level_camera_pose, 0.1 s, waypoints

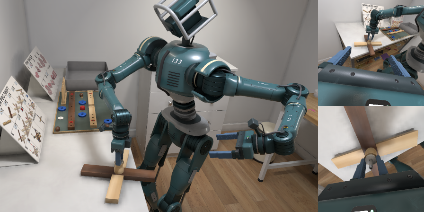R -101 707 886, 0 100 0, 12 0 99, 31. L 248 494 736, -86 37 36, 39 0 92, 110. Base. Camera 796, 4 44 90, 100 -10 0
R475677471500600500512500599031 L562623434414537536539500592110 B500500500

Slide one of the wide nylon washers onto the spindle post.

R475677471501600500512500599052 L562623434415538536539500592110
